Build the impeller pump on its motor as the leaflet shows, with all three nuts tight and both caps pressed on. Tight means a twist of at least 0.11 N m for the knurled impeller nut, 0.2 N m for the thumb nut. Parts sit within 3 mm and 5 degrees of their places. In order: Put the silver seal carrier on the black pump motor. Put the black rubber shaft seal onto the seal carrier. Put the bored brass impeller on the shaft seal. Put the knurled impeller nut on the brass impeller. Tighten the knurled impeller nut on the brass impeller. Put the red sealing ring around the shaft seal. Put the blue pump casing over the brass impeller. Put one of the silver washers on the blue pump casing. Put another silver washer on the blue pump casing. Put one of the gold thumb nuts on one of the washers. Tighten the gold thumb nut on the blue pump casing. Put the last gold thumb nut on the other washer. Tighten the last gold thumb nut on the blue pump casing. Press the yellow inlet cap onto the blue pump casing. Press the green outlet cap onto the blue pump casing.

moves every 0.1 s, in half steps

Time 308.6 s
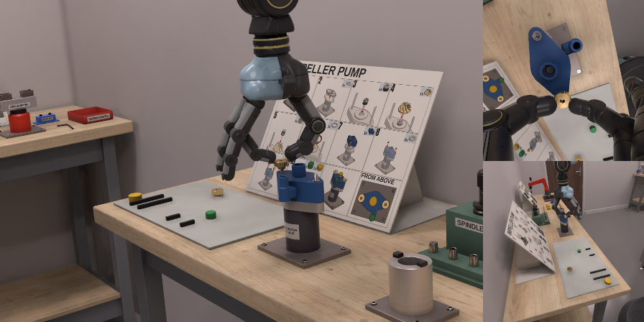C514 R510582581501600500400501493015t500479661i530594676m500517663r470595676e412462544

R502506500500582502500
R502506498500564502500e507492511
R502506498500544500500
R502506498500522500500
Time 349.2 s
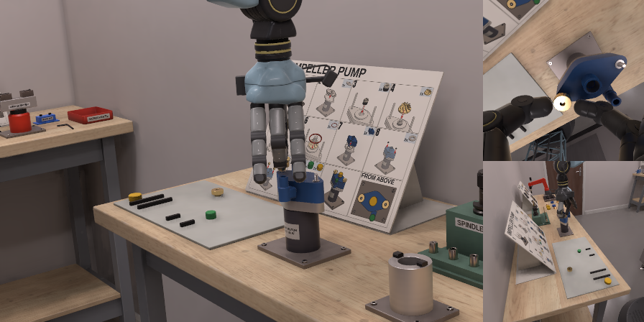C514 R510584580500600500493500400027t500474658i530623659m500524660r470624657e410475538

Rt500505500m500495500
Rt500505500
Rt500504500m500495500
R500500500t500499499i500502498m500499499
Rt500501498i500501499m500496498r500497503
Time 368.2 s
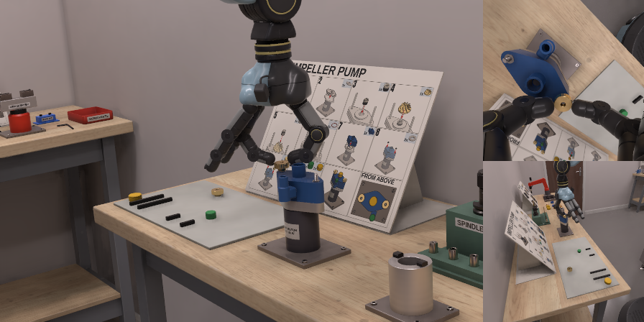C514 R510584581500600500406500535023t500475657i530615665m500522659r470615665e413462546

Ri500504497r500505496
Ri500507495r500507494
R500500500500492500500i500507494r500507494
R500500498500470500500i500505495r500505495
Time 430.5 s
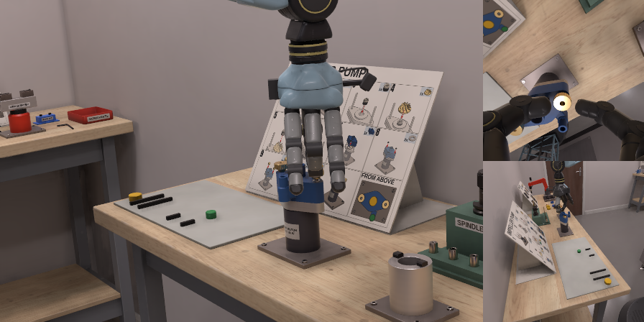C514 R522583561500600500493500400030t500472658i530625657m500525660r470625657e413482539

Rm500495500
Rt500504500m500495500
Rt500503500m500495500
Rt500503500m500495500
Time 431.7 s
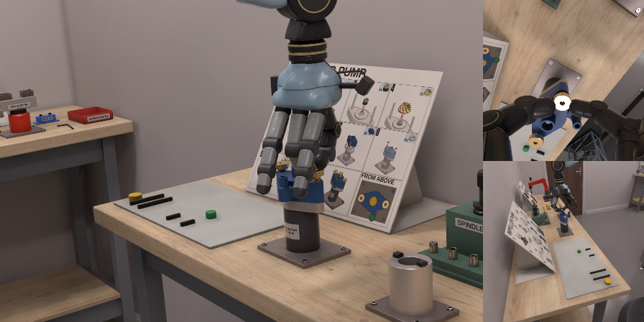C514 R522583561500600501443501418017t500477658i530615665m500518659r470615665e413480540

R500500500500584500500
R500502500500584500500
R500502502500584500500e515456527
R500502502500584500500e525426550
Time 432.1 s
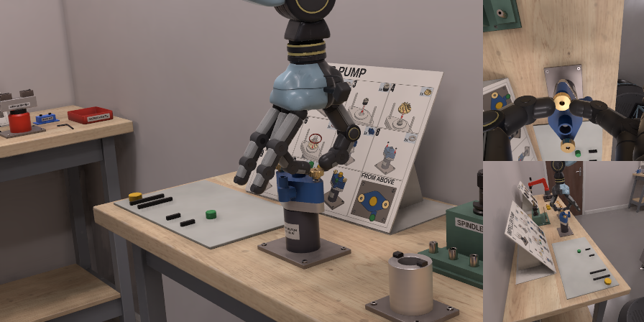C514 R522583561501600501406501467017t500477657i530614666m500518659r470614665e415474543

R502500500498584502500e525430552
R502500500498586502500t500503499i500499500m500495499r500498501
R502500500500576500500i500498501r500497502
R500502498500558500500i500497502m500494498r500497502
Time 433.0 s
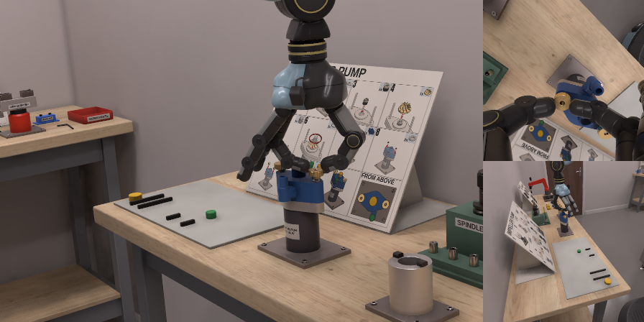C514 R522583562500600500406500535017t500477658i530607670m500518659r470607670e419462552

Rt500503499i500499501m500495499r500499501
Rt500500499i500503499m500499500r500503499
Rt500499500m500501500
Ri500501499
Rt500498500m500502500
Rt500498500m500502500
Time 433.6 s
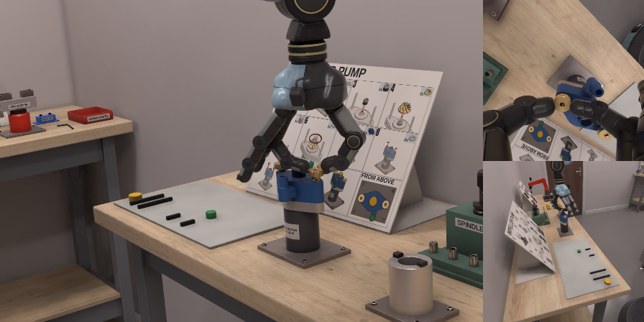C514 R522584561500600500406500535019t500476657i530609669m500519659r470609669e419462552

Rt500496500m500504500
Rt500497500
Rt500498500i500508495m500503500r500507495
Ri500511492r500511492
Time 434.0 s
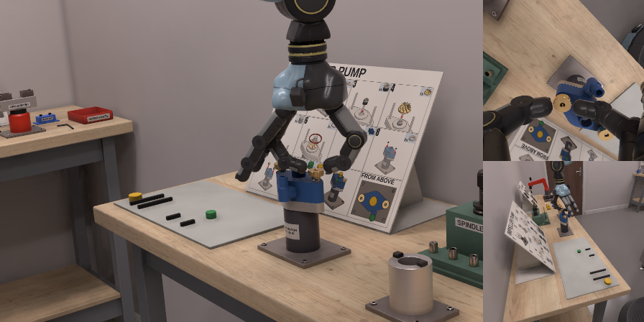C514 R522584561500600500406500534026t500473657i530614666m500523659r470613667e419463552

R500498500500488500500t500500501i500511491m500502501r500512491
R500500500500464500500i500508494r500508493
R500500500500440500500r500505496
R498500500500424500500i500503497r500503497
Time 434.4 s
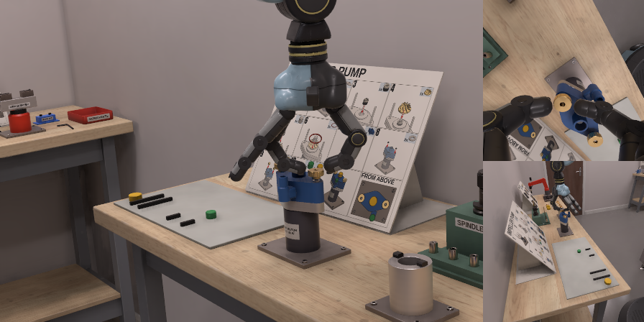C514 R522584561500600500400500504027t500473658i530623658m500524660r470621660e418464550

R500498500500416500500r500505496e488530475
R498500498500412500500
R500502498500412500500r500503497
R500500500500414500500i500501500r500501499
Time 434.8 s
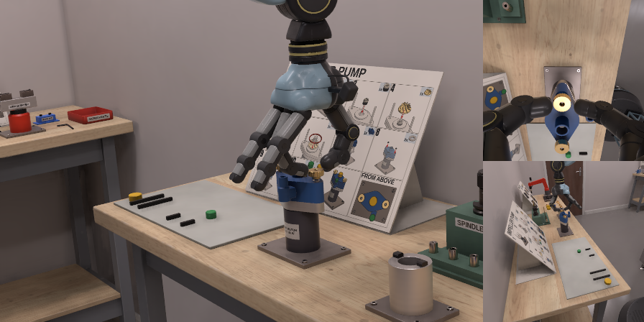C514 R522584561500600500418500443027t500473658i530624657m500524660r470625657e416470546

R500500502500414498500
R498500502500412500500
R498502500500412500500
R500500500500420500500
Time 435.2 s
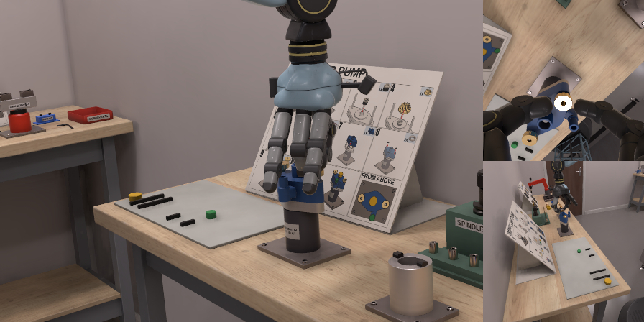C514 R522584561500600500468500405027t500473658i530625657m500524660r470625656e415475543

R500498498500440500500
R500498500500460500500
R500500500
R500500502500496500500
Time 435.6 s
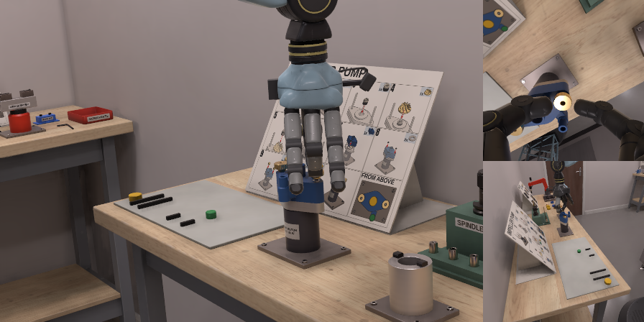C514 R522584561500600500493500400027t500473658i530625657m500524660r470625657e414477542

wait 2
Rt500503500m500497500
Rt500505500m500495500
Rt500505500m500495500
Rt500504500m500495500
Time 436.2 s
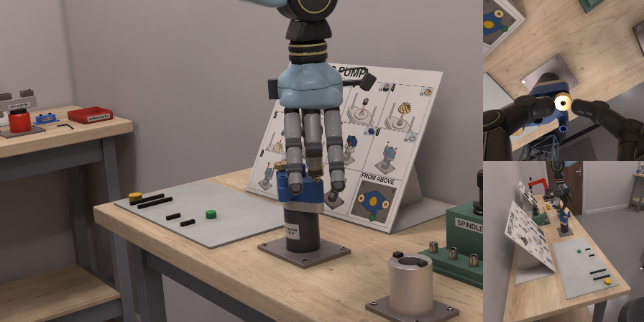C514 R522583561500600500492500400019t500478659i530625657m500520661r470625657e415477542

Rt500500499m500499500
Rt500501498i500499501m500495497r500498502
R500500500500508500500i500497503r500495504
R500500500500532500500t500502499i500495504m500494498r500495504
R500502500500556500500m500495499r500495504e505482512
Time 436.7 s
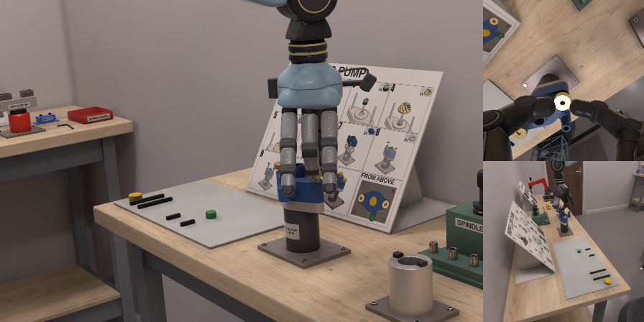C514 R522583561500600500477500403017t500477657i530621661m500518660r470620661e415476542

R500502500500574500500t500503499i500496503r500494505
R500502500500584500500t500504499i500494505m500494498r500492506
R500502500500586500500i500492506m500493497
R500502500500586500500t500505498r500495503
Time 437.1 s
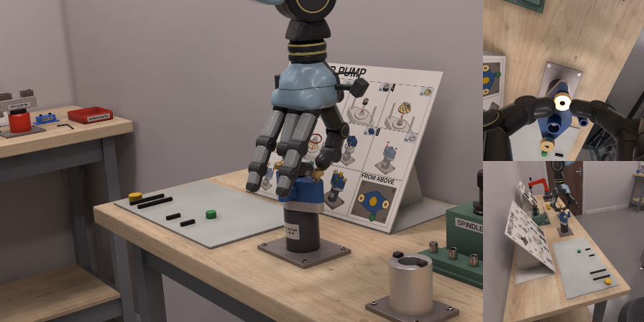C514 R522583561500600500426500433017t500477658i530613666m500518660r470613666e416471545

R500502500500588500500t500506498m500492497r500494503
R500502500500588500500t500506497i500495503m500491496r500494504
R500502500500588500500i500494503m500490496r500494504
R500502500500586500500t500507497i500494504m500489495r500495503
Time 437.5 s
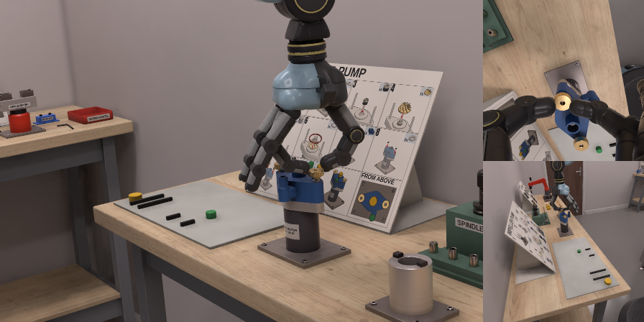C514 R522583561501600500400501491017t500478658i530607670m500518660r470606671e417466548

R500502500500582502500i500493504r500495503
R500502498500566502500t500508496i500493504m500488494r500495503
R500502498500546500500m500487494r500495503
R498502498500522500500i500495502r500495502
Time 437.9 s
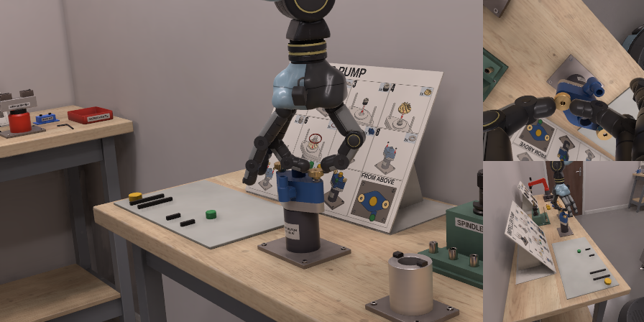C514 R522583562501600500406501534017t500478658i530600674m500518660r470600674e419463551

Ri500495502
Rt500509496r500497501
hold
R500502498500500500500t500506497m500490495
Rt500502499i500501500m500497499r500501500
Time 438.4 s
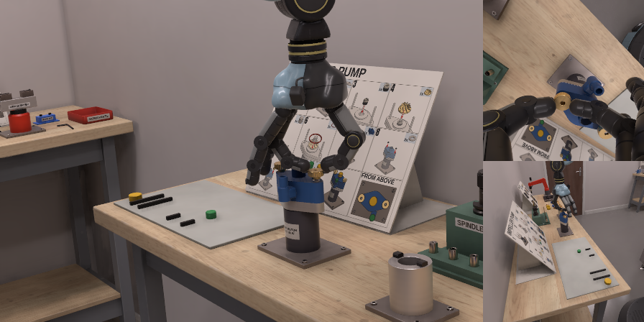C514 R522583562501600500406500535017t500478658i530596675m500518660r470596675e419462552

Rt500499500m500501500r500501500
hold
Rt500498500m500501500
Rt500498500m500502500
Rt500496500m500504500
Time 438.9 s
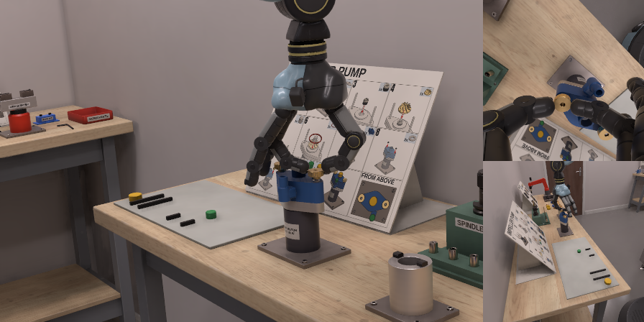C514 R522584561500600500406500535020t500476658i530597675m500520660r470597675e419463552

Rm500505500
Ri500508496r500508496
Rt500499500i500517490r500516490
R498500500500494500500i500516490r500520487
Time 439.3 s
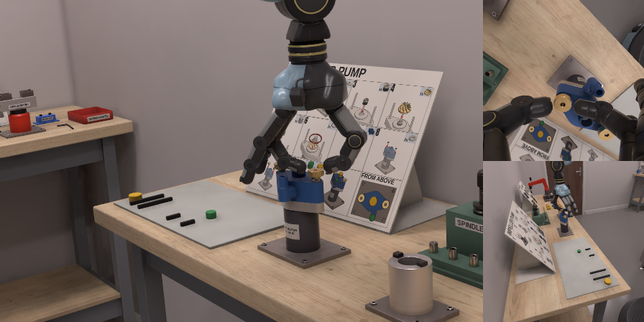C514 R522584561500600500406500534027t500473658i530608669m500524660r470608669e419463552

R498500500500472500500i500516489r500516489
R498500500500448500500i500512491r500511492
R500500500500430500500i500509493r500507494
R500500500500418500500
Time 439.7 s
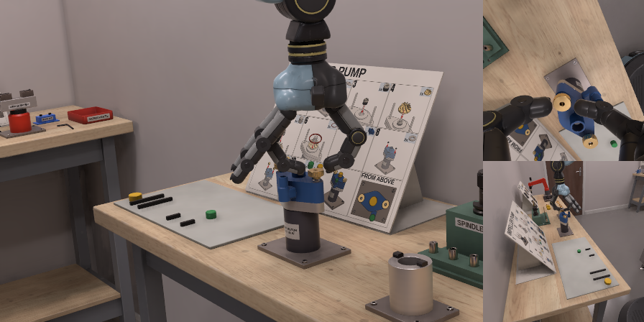C514 R522584561500600501400500494028t500473658i530623658m500524660r470622659e418465549

R500500500500414500500i500502498
R500502500500414500500i500501499r500502499
R500500500500414498500
R498500498500412500500i500503497
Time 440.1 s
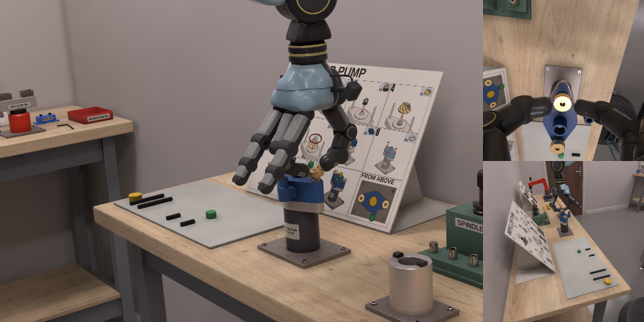C514 R522584561500600501424500436028t500473658i530623659m500524660r470625657e416470546

R500500500500412500500
R502500500500414500500
R500500500500416500500
R500498500500430500500
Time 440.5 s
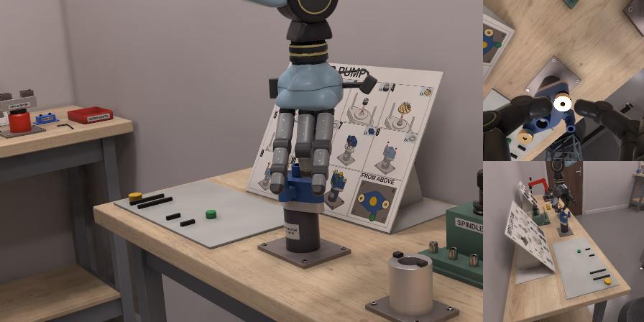C514 R522584561500600500476500403028t500473658i530622659m500524660r470625657e415475543

R498500500500450500500
R500502502500474500500
hold
hold
hold
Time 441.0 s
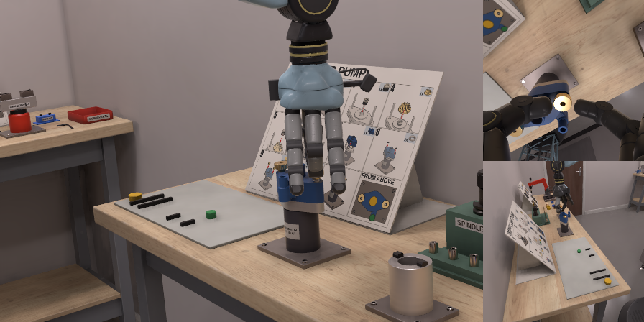C514 R522584561500600500493500400028t500473658i530622659m500524660r470625657e415476542

Rt500503500i500502498m500497500
Rt500505500m500495500
hold
Rt500504500i500503497m500495500
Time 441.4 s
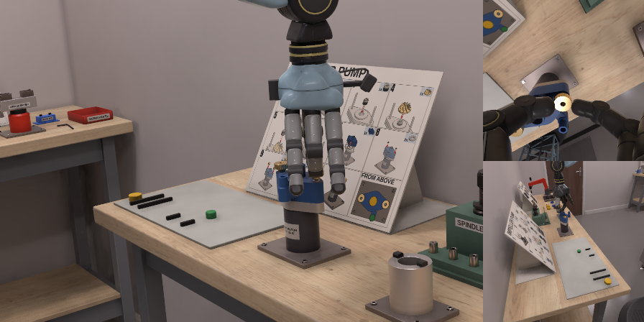C514 R522584561500600500492500400019t500477658i530621660m500520660r470625657e415476542

Rt500498500m500499500
Rt500501499i500502498m500496498r500498501
R498500500500510500500i500500499r500496503
R498500502500534500500t500503499i500499500m500495498r500494505
R498500502500558500500r500495504
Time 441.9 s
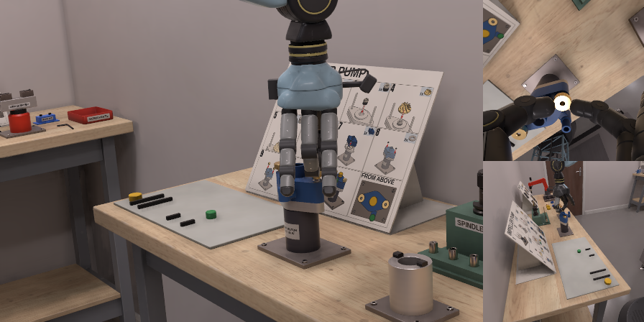C514 R522584561500600500476500403018t500477658i530616664m500519659r470620661e415476543

R500500502500576500500i500502498r500494505e505474514
R500500500500584500500i500503497r500495504
R500500500500586500500
R500502500500586500500
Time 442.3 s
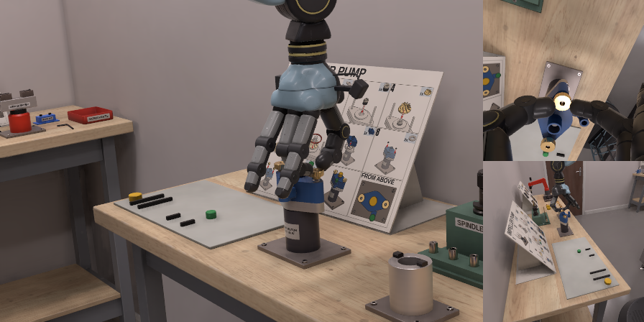C514 R522584561500600501425500434018t500477658i530613667m500518659r470614665e416471545

R500502500500588500500t500503499i500505496r500499501
R500500500500588500500
R500500500500586500500
R500500500498586500500
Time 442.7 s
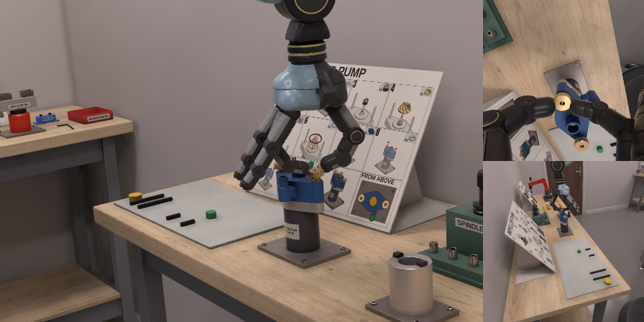C514 R522584562501600501400501492018t500477658i530614666m500518659r470614666e418466549

R500502500500582500500
R500502498500564500500
R500500498500542500500
R500500498500522502500
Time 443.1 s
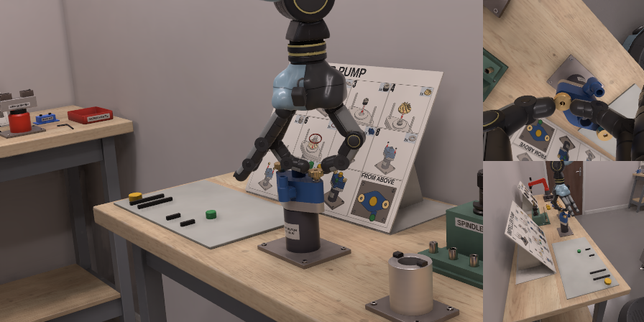C514 R522584562501600500406501534018t500477658i530615666m500518660r470614666e419462552

hold
R500502498500500500500
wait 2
Rt500502499i500502498m500497499
Rt500501500i500501499m500499500
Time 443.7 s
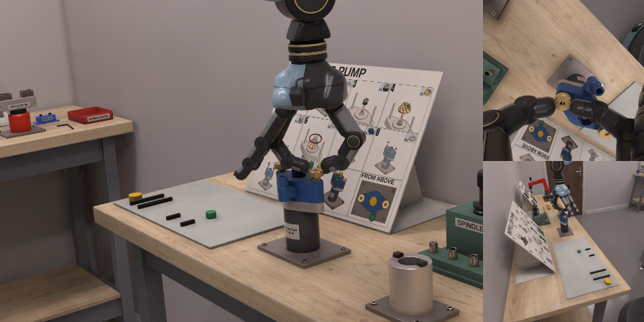C514 R522584562500600500406500535017t500477658i530614666m500518659r470614666e419462552

Rt500499500i500501499m500501500
hold
Rt500498500i500503498m500502500
Rt500498500
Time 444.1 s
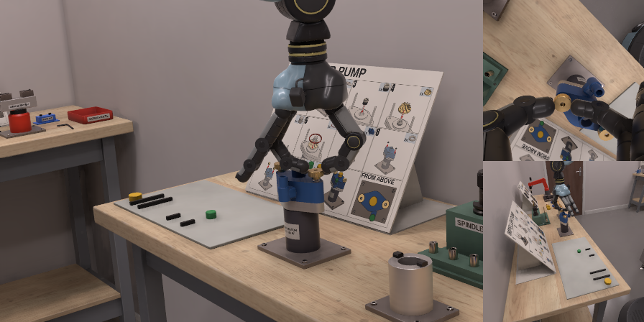C514 R522584561500600500406500535020t500476658i530612668m500520659r470614666e419462552

Rt500496500m500504500
Ri500503498r500501499
Rt500499500i500506495r500506496
Ri500507494r500508494
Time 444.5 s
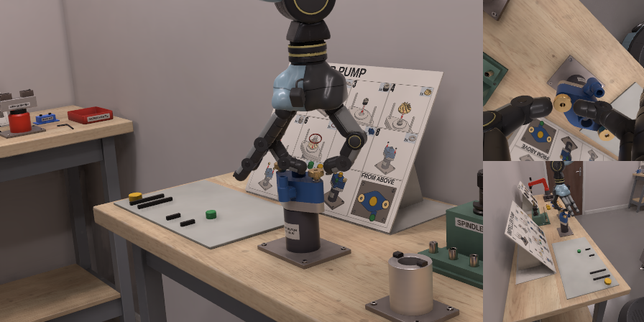C514 R522584561500600500406500535026t500473658i530616665m500523659r470617663e419462552

R500500500500492500500i500508493r500508494
R500500500500470500500i500508493r500505495
R500500500500446500500i500508493
R498500500500428500500i500505496r500504496
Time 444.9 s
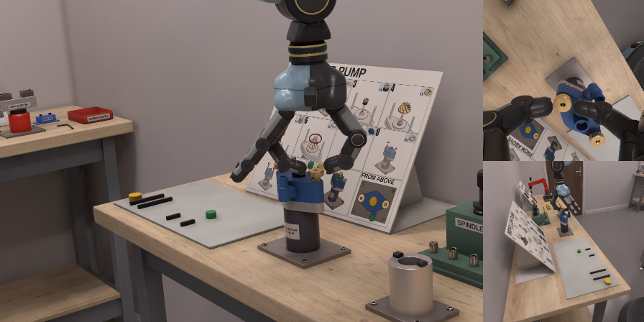C514 R522584561500600500400500508026t500474658i530621660m500523659r470619662e419464551

R498500500500418500500i500505496r500503497e488528475
R500498500500414500500r500503497
R500500500500412500500r500503497
R500500500500412500500r500503497
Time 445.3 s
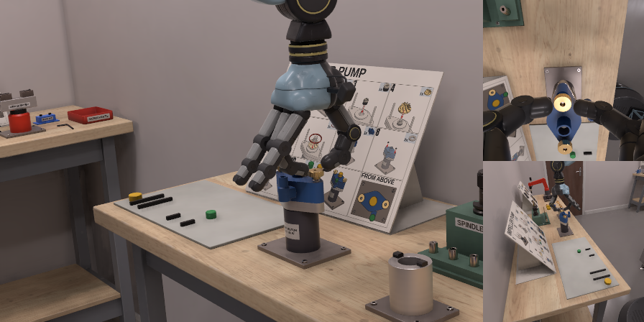C514 R522584561500600500415500447026t500474658i530623658m500523659r470618663e417469546

R498500500500414500500r500507494
R498500498500414500500r500507494
R500500502500414500500r500507493
R500502500500416500500r500503497
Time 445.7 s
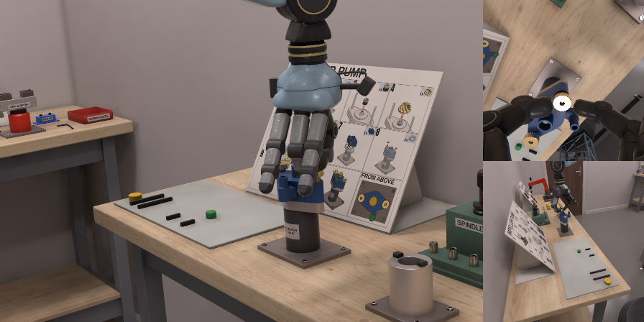C514 R522584561500600500464500407026t500474658i530623658m500523659r470623659e415474544

R500500500500432500500r500502498
R498498500500452500500r500502498
R500498502502476500500r500504496
hold
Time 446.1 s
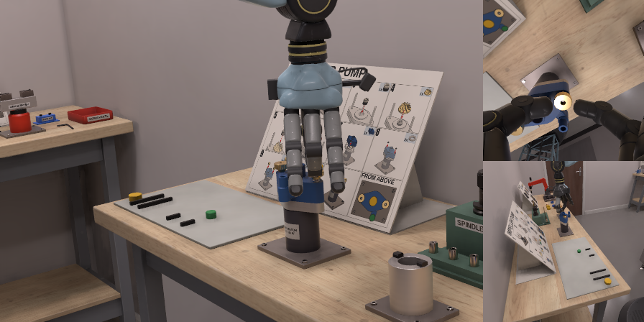C514 R522584561500600501493501400026t500474658i530623658m500523659r470622660e415476542

R500502500500500500500
hold
Rt500502500m500499500r500503497
R500498500t500505500m500496500
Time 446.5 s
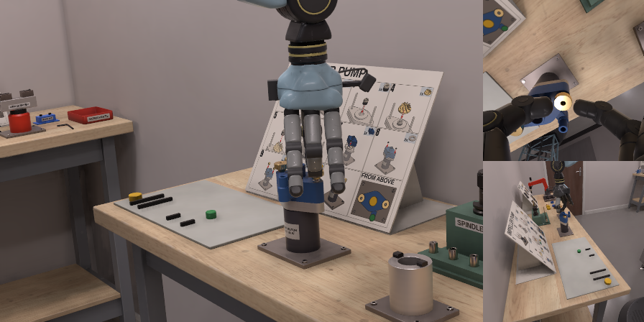C514 R522584561500600500493500400025t500475658i530623658m500523659r470621660e415476542

hold
Rt500504500m500496500
Rt500499500m500496500
Rt500500499i500501499m500498499r500503497
R500500500500504500500t500501498i500499501m500497498r500501499
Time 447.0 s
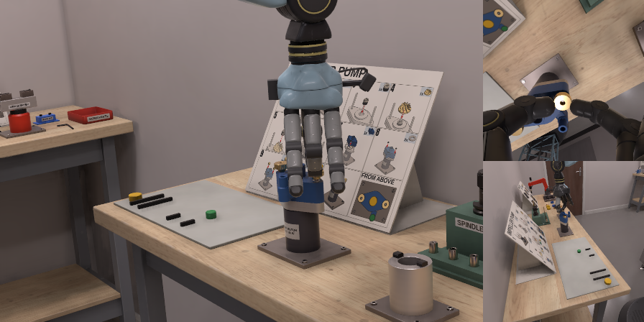C514 R522584561500600500493500400018t500477658i530623659m500519659r470620661e415476542

R500502500500524500500t500504498i500497502m500496498r500499500
R500502500500548500500t500503499i500497502r500499500
R500502500500570500500i500498502e508474515
R500502500500582500500i500494504r500503498
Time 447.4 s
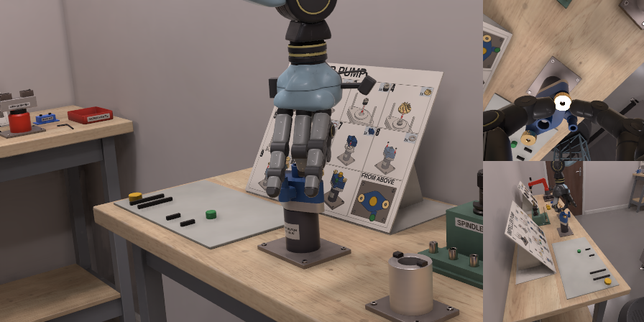C514 R522584561500600501455500411017t500478657i530620661m500518659r470614666e415473544

R500502500500588500500
R500502500500588500500i500496503r500504497
R502502500500588500500
R502500500500588500500
